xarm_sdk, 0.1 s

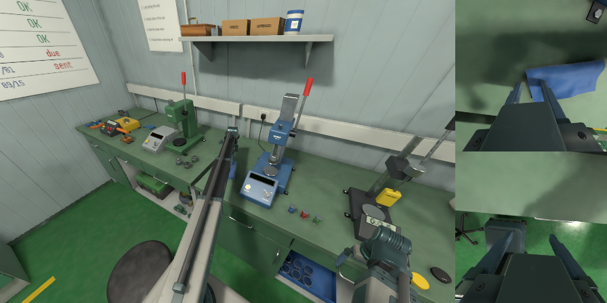R 450 -272 14, 0 0 -100, 0 -100 0, 80. L 787 434 15, -10 -4 -99, -92 -37 11, 38. Camera 37 43 729, 70 40 -59, 49 -87 0
right.set_servo_cartesian([450.0, -272.3, 14.1, 180.0, 0.1, 0.0])
right.set_gripper_position(850)
left.set_servo_cartesian([786.7, 433.7, 15.4, 173.6, 0.1, -68.3])
left.set_gripper_position(406)

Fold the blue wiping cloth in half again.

right.set_servo_cartesian([450.3, -272.2, 13.6, 180.0, 0.1, 0.0])
left.set_servo_cartesian([786.5, 433.2, 14.9, 173.3, 0.1, -68.3])
left.set_gripper_position(348)
